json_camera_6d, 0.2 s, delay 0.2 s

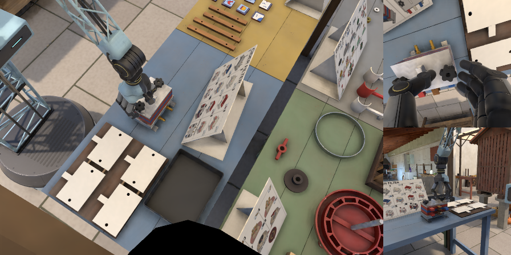R -207 -95 1213, -3 41 91, -77 57 -28, 52, tips 0 -38 176, 30 36 178, 0 37 178, -30 37 178. Base. Camera 1222, 3 -41 -91
{"arm": {"position": [-0.207, -0.095, 1.213], "rotation": [0.635, 0.712, -0.299, -0.771, 0.569, -0.284], "gripper": 0.052, "thumb": [0.000, -0.038, 0.176], "index": [0.030, 0.036, 0.178], "middle": [0.000, 0.037, 0.178], "ring": [-0.030, 0.037, 0.178]}, "base": [0.000, 0.000, 0.000]}

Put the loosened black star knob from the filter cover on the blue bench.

{"arm": {"position": [-0.207, -0.093, 1.217], "rotation": [0.240, 0.888, -0.391, -0.970, 0.208, -0.124], "gripper": 0.052, "thumb": [0.000, -0.039, 0.176], "index": [0.030, 0.037, 0.178], "middle": [0.000, 0.038, 0.178], "ring": [-0.030, 0.037, 0.178]}, "base": [0.000, 0.000, 0.000]}
